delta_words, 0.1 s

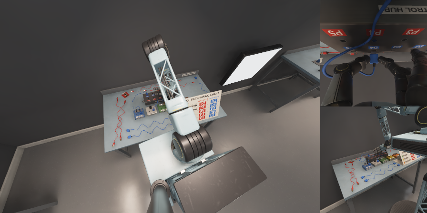R 44 946 820, -27 68 69, -95 -8 -29, 20, tips 0 -21 176, 30 107 170, 0 22 178, -30 107 170. Camera 1894, 0 85 53, 100 0 0

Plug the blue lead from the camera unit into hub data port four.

R down 2 close 15t500504499i500500500m500495499r500500500
